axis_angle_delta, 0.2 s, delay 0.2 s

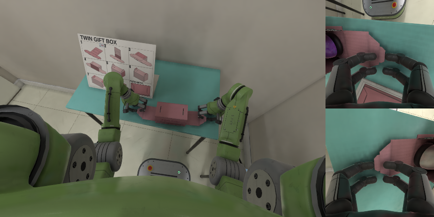R 430 -182 825, 0 32 -95, 0 95 32, 16, tips 18 -18 129, 18 15 129, -18 14 129, -18 -14 129. L 429 185 825, 0 -33 -95, 0 95 -33, 15, tips 18 17 129, 18 -14 129, -18 -14 129, -18 14 129. Base. Camera 96 8 1515, 45 6 -89, 13 -99 0

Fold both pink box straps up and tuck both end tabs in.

right position: -0.2 0.3 0.0; rotation: -0.92 -0.38 0.14 0.7; gripper: 2.1; thumb: 0.0 -0.1 0.1; index: 0.0 0.4 0.2; middle: 0.0 0.3 0.2; ring: 0.0 -0.4 0.2
left position: -0.1 -0.3 -0.1; rotation: 0.94 -0.32 0.10 1.1; gripper: 2.0; thumb: 0.0 0.1 0.1; index: 0.0 -0.4 0.2; middle: 0.0 -0.4 0.1; ring: 0.0 0.4 0.1
base: 0.0 0.0 0.0
